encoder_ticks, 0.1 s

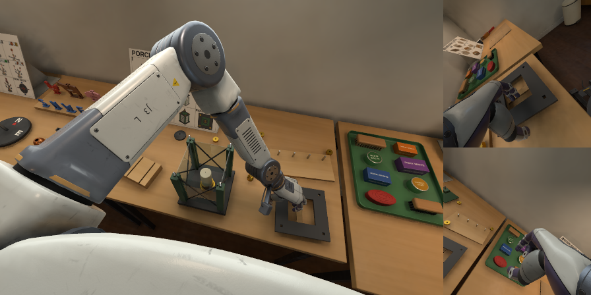R joints 87 101 -77 131 76 -66 35, 416 -407 1107, 0 0 -100, 100 -2 0, 22, tips 15 21 124, 15 73 125, 6 43 74, -10 40 66, -21 40 59. L joints 96 -12 -147 94 157 9 -51, 380 -133 805, 0 0 -100, -5 100 1, 66, tips 15 -6 124, 24 -87 125, 6 -87 125, -10 -40 66, -21 -39 60. Torso joints 754. Base. Head 14 55. Camera 120 17 1454, 56 14 -82, 24 -97 0
3036,3193,1169,3533,2917,1303,2444,22,15,21,124,15,73,125,6,43,74,-10,40,66,-21,40,59,3139,1910,379,3114,3835,2146,1464,66,15,-6,124,24,-87,125,6,-87,125,-10,-40,66,-21,-39,60,754,0,0,2048,2204,2674

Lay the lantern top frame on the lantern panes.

3037,3193,1169,3533,2917,1301,2445,22,15,21,124,15,73,125,6,44,74,-10,40,65,-21,40,60,3106,1921,384,3094,3891,2142,1382,66,15,-6,124,24,-87,125,6,-87,125,-10,-40,66,-21,-39,60,753,0,0,2048,2205,2674
